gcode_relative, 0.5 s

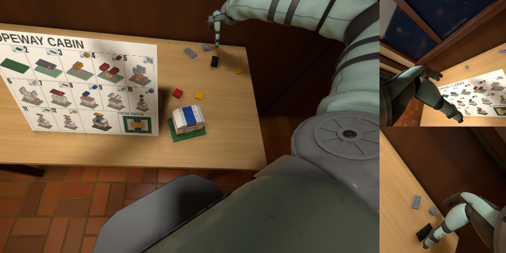R 592 -439 853, 0 0 -100, 94 -33 0, 81, tips 12 -9 103, 17 88 104, 3 88 105. L 467 3 1179, 0 0 -100, -100 0 0, 81, tips 13 10 103, 18 -89 104, 3 -90 105. Base. Head -30 55. Camera 159 -38 1270, 31 -29 -91, -49 -87 11

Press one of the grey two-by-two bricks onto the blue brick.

T1 G91 G1 X26.3 Y-17.4 Z-31.0 A0.0 B0.0 C0.0 S53.9
T1 M100 (thumb) -0.1 14.0 1.5
T1 M100 (index) 0.0 -18.2 1.0
T1 M100 (middle) 0.0 -18.6 0.0
T2 G91 G1 X0.7 Y-0.2 Z-0.3
